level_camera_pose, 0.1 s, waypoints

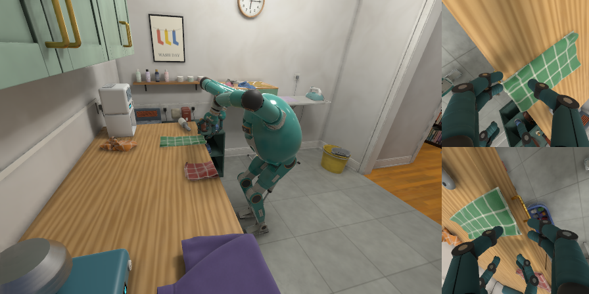R -47 485 1231, -42 89 -18, 90 38 -20, 40, tips 0 -29 146, 12 28 147, -12 28 147. L -92 476 1130, -40 91 3, -86 -39 31, 41, tips 0 30 146, 12 -28 146, -12 -28 146. Base. Camera 1433, 1 44 90, 100 -3 0
R488621558458589482590538480040t500500500i500500500m500500500 L477619533460591503414461531041t500500500i500500500m500500500 B500500500

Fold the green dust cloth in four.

R484623561453586479588547494041i500499500 L479622538452588504414453520041m500499500 B501500500
